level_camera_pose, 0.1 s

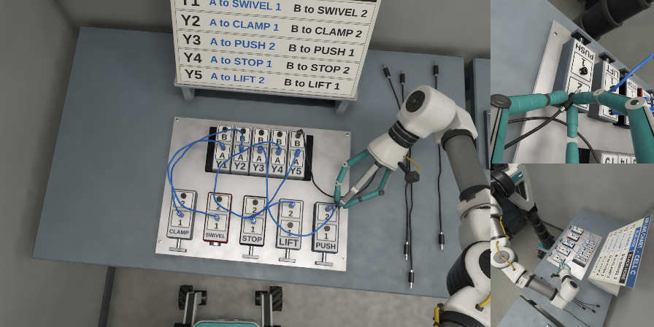R 223 1019 162, -50 66 -56, -87 -38 33, 9, tips 0 -13 198, 6 4 198, -11 6 199. Base. Camera 1083, -1 97 24, 100 1 0
R556755290450566444413462533009t500500500i500500500m500500500 B500500500

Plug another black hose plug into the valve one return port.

R556757290450566443413462532000t500503499m503497499
